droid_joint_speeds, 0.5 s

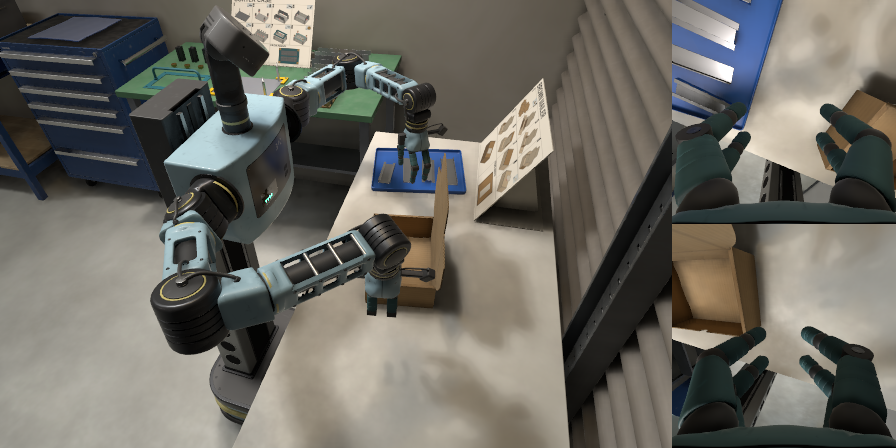R joints 116 59 -110 110 -65 79 -53, 434 -190 978, -5 26 -97, 18 -95 -26, 36, tips 18 -26 131, 19 26 131, -19 26 131, -19 -26 131. L joints 84 80 -79 121 -88 94 -16, 394 320 935, -1 -1 -100, 54 -84 0, 76, tips 18 45 130, 19 -47 131, -19 -47 131, -19 46 130. Torso joints 646. Base. Camera 559 -737 1687, -27 69 -67, 95 32 -6

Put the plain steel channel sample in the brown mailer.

[0.00, 0.00, 0.00, 0.00, 0.00, 0.00, 0.00, 0.68, 0.000, 0.000, 0.000, 0.000, 0.000, 0.000, 0.000, 0.000, 0.000, 0.000, 0.000, 0.000, -0.14, -0.05, -0.04, -0.71, -0.09, -0.18, 0.52, 0.52, 0.000, -0.016, -0.016, 0.000, 0.019, -0.016, 0.000, 0.019, -0.016, 0.000, -0.018, -0.015, 0.000, 0.000, 0.000, 0.000]
